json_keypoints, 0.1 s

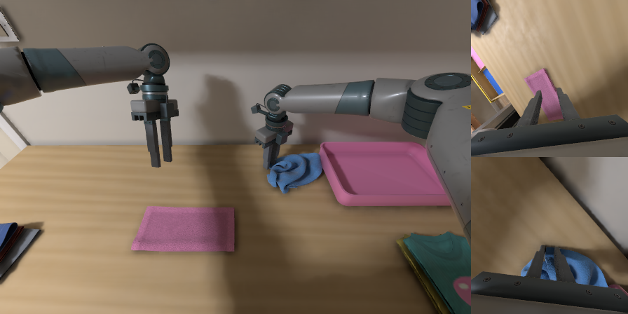R 696 -127 775, 1 0 -100, 60 -80 1, 24. L 570 210 910, -43 0 -90, 85 -34 -40, 40. Base. Head 0 42. Camera 140 1 1313, 74 0 -67, 0 -100 0
{"right": {"points": [695.3, -126.4, 895.3, 683.0, -109.2, 775.1, 709.5, -144.2, 775.4]}, "left": {"points": [621.4, 209.7, 1018.4, 595.5, 199.9, 897.9, 545.0, 220.4, 921.8]}, "base": [0.0, 0.0, 0.000], "head": [0.001, 0.733]}

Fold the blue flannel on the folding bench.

{"right": {"points": [696.9, -128.9, 893.3, 687.5, -115.7, 773.2, 708.0, -142.9, 773.4]}, "left": {"points": [621.5, 209.7, 1018.4, 595.6, 199.9, 897.9, 545.1, 220.4, 921.8]}, "base": [0.1, 0.0, 0.000]}
